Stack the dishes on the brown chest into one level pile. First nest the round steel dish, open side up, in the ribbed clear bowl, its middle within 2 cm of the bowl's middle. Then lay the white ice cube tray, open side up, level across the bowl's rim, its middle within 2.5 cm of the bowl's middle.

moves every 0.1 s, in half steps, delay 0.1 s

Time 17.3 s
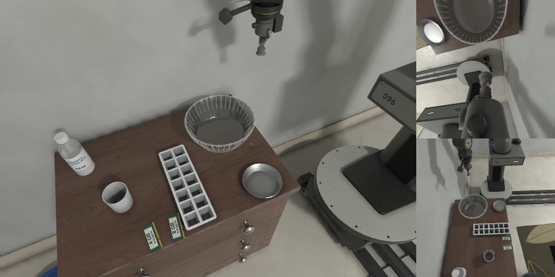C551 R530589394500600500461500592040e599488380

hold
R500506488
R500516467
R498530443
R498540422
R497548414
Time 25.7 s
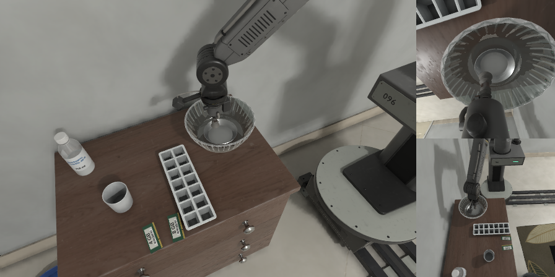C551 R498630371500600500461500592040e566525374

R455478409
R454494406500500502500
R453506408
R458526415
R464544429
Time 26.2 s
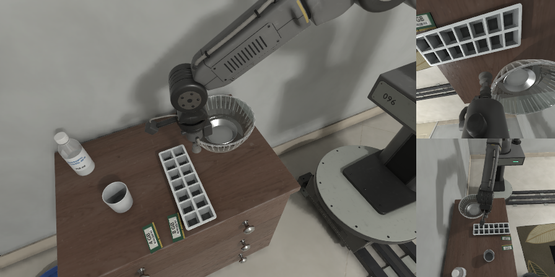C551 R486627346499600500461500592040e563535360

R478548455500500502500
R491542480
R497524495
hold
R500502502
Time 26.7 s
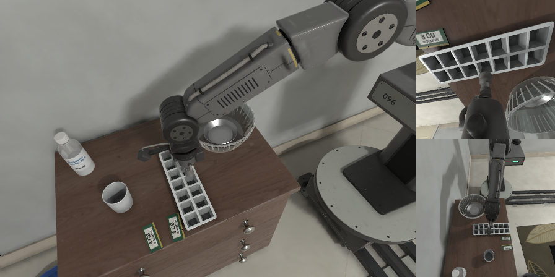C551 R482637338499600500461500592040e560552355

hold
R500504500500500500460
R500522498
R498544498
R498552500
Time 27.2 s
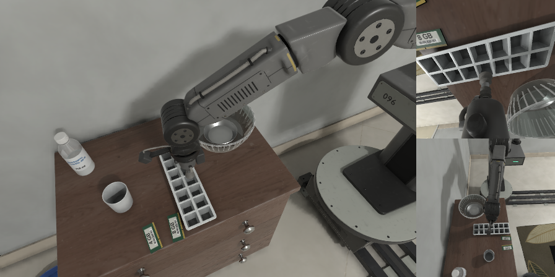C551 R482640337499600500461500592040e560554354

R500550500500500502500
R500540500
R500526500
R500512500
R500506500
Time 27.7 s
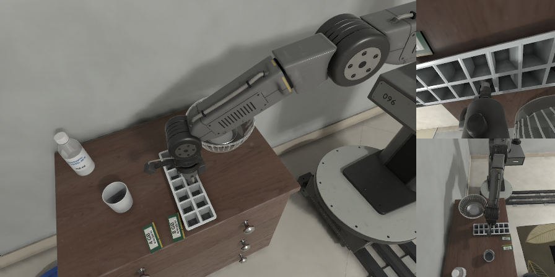C551 R481650337498600500461499592000e560565354

hold
hold
R500486500
R500464500
R500432500
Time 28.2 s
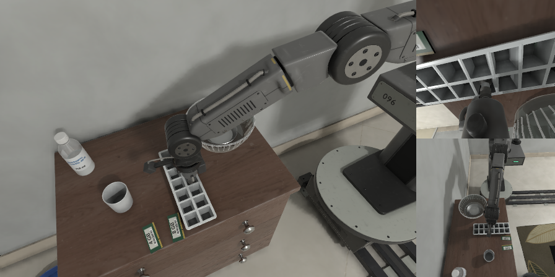C551 R481648337498600500461499592000e560564354

R502414502
R508408514
R515414529500500498500
R529436552
R542464571
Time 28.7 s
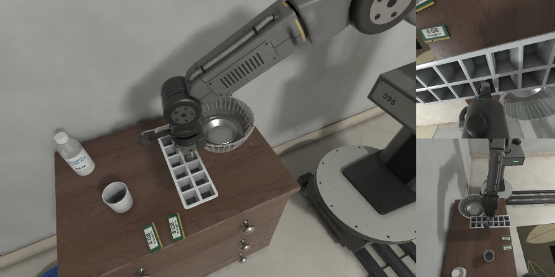C551 R484626342498600500461499592000e562541356

R548482584500500498500
R548494586501500496500
R548500586
R550502584
R548502584500500498500
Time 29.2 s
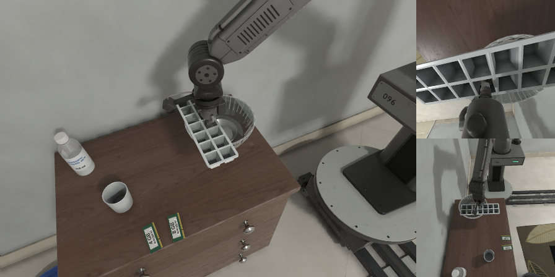C551 R497623365499600500461500592000e567522368

R545506579
R534510559
R522512536
R509508518
R503502507
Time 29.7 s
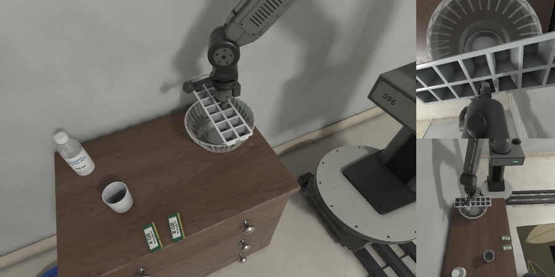C551 R506625381500600500461500592000e570516377

hold
hold
R498514500
R498526502
R498524502
R498516500
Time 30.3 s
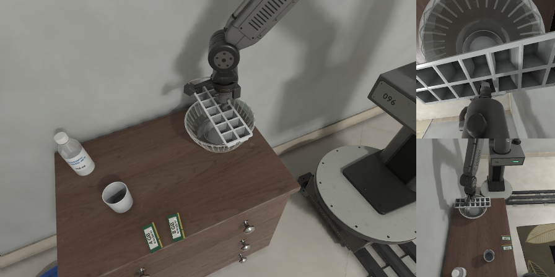C551 R506628381500600500461500592000e569518378

R500510500
hold
hold
R500502500500500500530
hold
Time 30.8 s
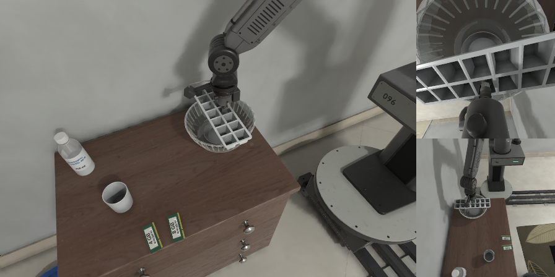C551 R506630381500600500461500592000e569520378

hold
hold
hold
hold
R500490500
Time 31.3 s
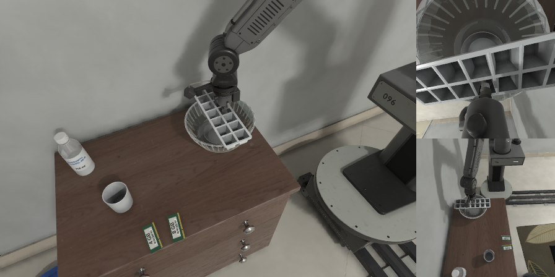C551 R506630381500600500461500592040e569520378

R500472500
R504446499
R508422499
R523410498
R545414496
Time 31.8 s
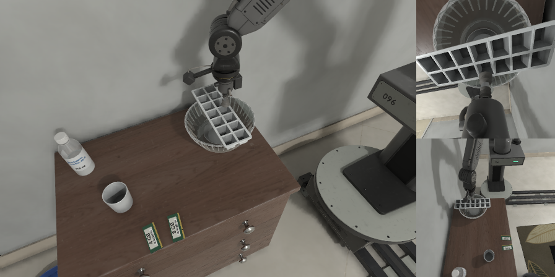C551 R507617381499600500461500592040e573512378

R554432495
R545456496
R531478497
R514492500
hold
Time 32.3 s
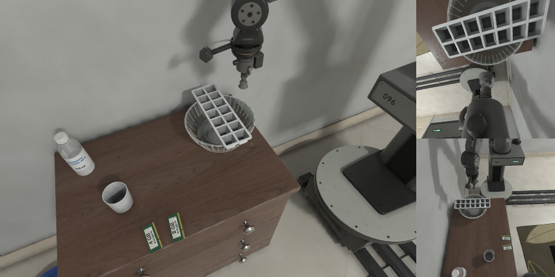C551 R519603380499600500461500592040e586498377

hold
hold
hold
hold
hold
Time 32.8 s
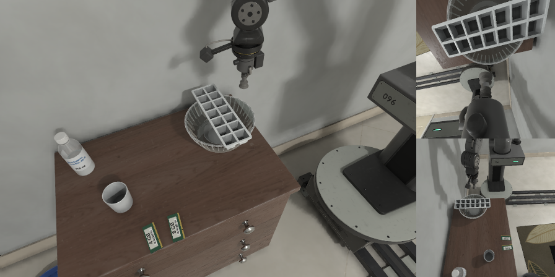C551 R519603380500600500461500592040e586498377

hold
hold
hold
hold
hold
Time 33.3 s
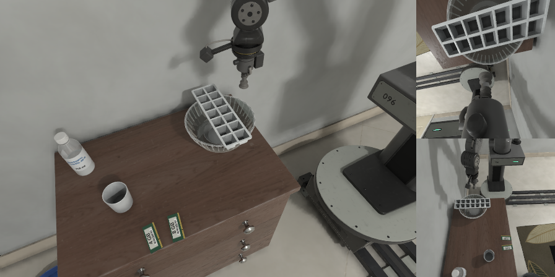C551 R519603380500600500461500592040e586498377

done
